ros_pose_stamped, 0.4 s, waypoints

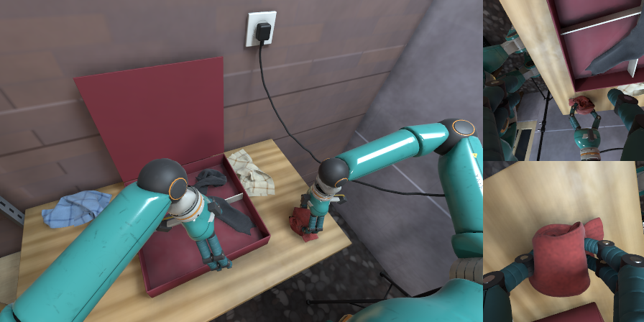R 427 -108 776, -3 2 -100, -94 34 3, 45, tips 0 -33 145, 12 29 147, -12 29 147. L 425 190 931, -12 -36 -93, 95 -30 0, 110, tips 0 64 146, 12 -63 147, -12 -63 147. Base. Camera 224 278 1447, 56 -34 -75, -43 -90 8
right_pose: {position: {x: 0.4269, y: -0.1079, z: 0.7765}, orientation: {x: 0.573, y: -0.819, z: -0.017, w: 0.005}}
right_gripper: {position: 0.0449}
right_thumb: {thumb_x: 0.0000, thumb_y: -0.0327, thumb_z: 0.1454}
right_index: {index_x: 0.0115, index_y: 0.0294, index_z: 0.1469}
right_middle: {middle_x: -0.0115, middle_y: 0.0292, middle_z: 0.1468}
left_pose: {position: {x: 0.4251, y: 0.1897, z: 0.9314}, orientation: {x: 0.791, y: 0.580, z: -0.155, w: 0.112}}
left_gripper: {position: 0.1098}
left_thumb: {thumb_x: 0.0000, thumb_y: 0.0641, thumb_z: 0.1455}
left_index: {index_x: 0.0115, index_y: -0.0630, index_z: 0.1469}
left_middle: {middle_x: -0.0115, middle_y: -0.0626, middle_z: 0.1470}
base: {forward: 0.0000, left: 0.0000, turn_left: 0.000}

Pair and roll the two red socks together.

right_pose: {position: {x: 0.4359, y: -0.1099, z: 0.7887}, orientation: {x: 0.567, y: -0.818, z: 0.073, w: -0.057}}
right_gripper: {position: 0.0735}
right_thumb: {thumb_x: 0.0000, thumb_y: -0.0487, thumb_z: 0.1455}
right_index: {index_x: 0.0115, index_y: 0.0479, index_z: 0.1469}
right_middle: {middle_x: -0.0115, middle_y: 0.0471, middle_z: 0.1470}
left_pose: {position: {x: 0.4259, y: 0.1892, z: 0.9318}, orientation: {x: 0.791, y: 0.580, z: -0.155, w: 0.112}}
left_thumb: {thumb_x: 0.0000, thumb_y: 0.0637, thumb_z: 0.1456}
left_index: {index_x: 0.0115, index_y: -0.0634, index_z: 0.1468}
left_middle: {middle_x: -0.0115, middle_y: -0.0627, middle_z: 0.1469}
base: {forward: -0.0006, left: -0.0004, turn_left: 0.000}
